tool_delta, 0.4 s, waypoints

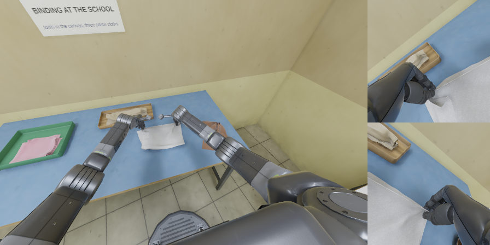R -48 626 586, -1 100 6, -14 -6 99, 0, tips 15 39 125, 21 53 126, 4 52 127, -12 47 121, -27 49 110. L -270 623 552, 8 99 11, 20 9 -98, 0, tips 15 -39 125, 23 -48 125, 4 -49 126, -12 -47 121, -27 -49 109. Base. Camera 674, 0 73 69, 100 0 0

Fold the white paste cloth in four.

R500500500t502519493i499491497m501492496r500501501l500500500 L498495510501500500500t502483494i498509496m501504497r500500500l500500500 B500500500
